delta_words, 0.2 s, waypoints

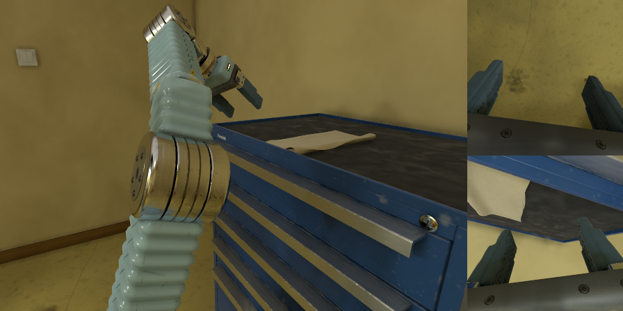R 21 79 665, 62 65 45, -75 32 57, 73. L -707 192 422, 0 100 0, -87 0 -50, 94. Camera 1126, 0 29 96, 100 0 0

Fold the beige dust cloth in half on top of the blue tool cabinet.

R left 27 up 24 near 22 tipaway 4 ccw 1 tipleft 2 open 21 L right 0 tipaway 0
